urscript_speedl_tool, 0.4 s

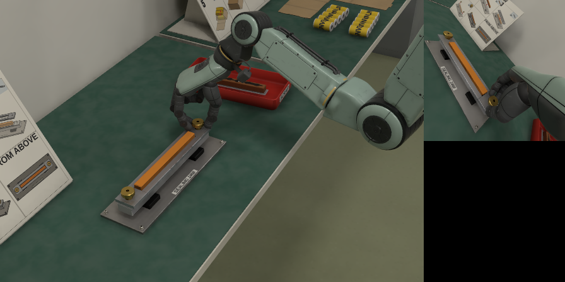R -61 817 1141, 0 100 0, -100 0 9, 25, tips 20 34 149, 31 78 150, 8 78 150, -13 48 79. Camera 1737, -2 61 79, 100 4 0

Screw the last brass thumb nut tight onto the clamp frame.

speedl(in_tool([0.000, 0.000, 0.000, 0.00, 0.00, 0.00]), a=5)
rq_move(239)
set_thumb([0.000, 0.010, -0.005])
set_index([-0.001, -0.006, -0.002])
set_middle([0.000, -0.007, -0.001])
set_ring([0.000, 0.000, 0.000])
